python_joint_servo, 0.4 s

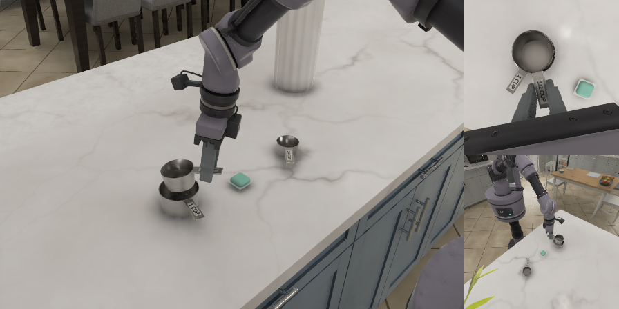R joints -41 59 75 -5 46 -55, 463 403 103, 2 13 -99, 98 -20 0, 19. Torso joints 331. Camera -240 351 642, 82 1 -58, 2 -100 1
arm.servo_j([-0.713, 1.032, 1.315, -0.084, 0.810, -0.965])
arm.gripper.move(0.019)
torso.move(0.331)

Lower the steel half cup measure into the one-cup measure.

arm.servo_j([-0.714, 1.069, 1.311, -0.064, 0.769, -0.961])
arm.gripper.move(0.000)
